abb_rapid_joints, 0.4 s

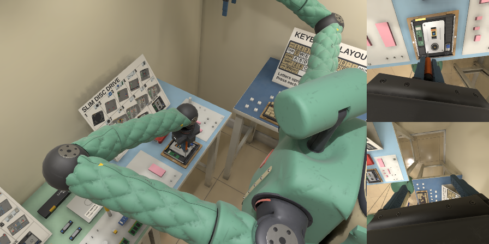R joints -27 88 54 104 95 -117 14, 543 -718 1225, 0 0 -100, 0 -100 0, 110. L joints 102 11 -112 124 -92 67 -97, 483 -136 898, 0 0 -100, -46 -89 0, 15. Torso joints 661. Camera 174 535 1978, 27 -57 -78, -90 -44 0
T_ROB_R: MoveAbsJ [-26.7,88.1,54.1,104.2,95.1,-116.8,14.1], vmax, fine, tool0;
T_ROB_R: g_MoveTo 110.0;
T_ROB_L: MoveAbsJ [101.8,11.2,-112.5,123.6,-92.0,66.7,-96.7], vmax, fine, tool0;
T_ROB_L: g_MoveTo 15.4;
Set_torso [661.0];

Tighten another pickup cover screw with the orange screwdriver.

T_ROB_L: MoveAbsJ [101.8,11.1,-112.7,123.4,-91.9,66.7,-102.4], vmax, fine, tool0;
T_ROB_L: g_MoveTo 8.9;
